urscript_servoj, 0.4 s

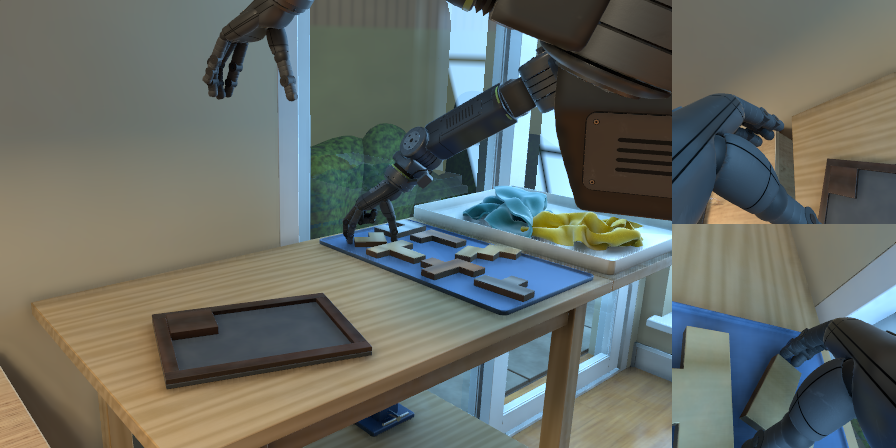R joints 66 61 -99 55 138 -35 -67, 553 -465 829, 0 0 -100, 86 51 0, 76, tips 13 -5 104, 20 83 105, 5 84 105, -8 34 56, -18 33 50. L joints 112 17 -98 103 73 -81 88, 514 -25 1144, 0 0 -100, -100 0 0, 81, tips 13 10 103, 18 -89 104, 3 -90 105, -11 -90 102, -24 -88 86. Torso joints 771. Base. Camera 44 646 1204, 45 -85 -27, -88 -47 1
servoj([1.1513, 1.0591, -1.7258, 0.9533, 2.4167, -0.6136, -1.1628]) # right
rq_move(16) # right
set_thumb([0.013, -0.005, 0.104]) # right
set_index([0.020, 0.083, 0.105]) # right
set_middle([0.005, 0.084, 0.105]) # right
set_ring([-0.008, 0.034, 0.056]) # right
set_little([-0.018, 0.033, 0.050]) # right
servoj([1.9631, 0.3034, -1.7169, 1.7970, 1.2811, -1.4155, 1.5356]) # left
rq_move(0) # left
set_thumb([0.013, 0.010, 0.103]) # left
set_index([0.018, -0.089, 0.104]) # left
set_middle([0.003, -0.090, 0.105]) # left
set_ring([-0.011, -0.090, 0.102]) # left
set_little([-0.024, -0.088, 0.086]) # left
set_torso([0.771])
set_base([0.000, 0.000, 0.0000])

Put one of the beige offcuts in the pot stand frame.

servoj([1.1410, 1.0444, -1.7164, 0.9268, 2.4258, -0.6200, -1.1774]) # right
rq_move(78) # right
set_thumb([0.013, 0.005, 0.104]) # right
set_index([0.020, 0.076, 0.105]) # right
set_middle([0.005, 0.077, 0.105]) # right
set_little([-0.018, 0.033, 0.051]) # right
set_base([0.000, 0.000, 0.0003])
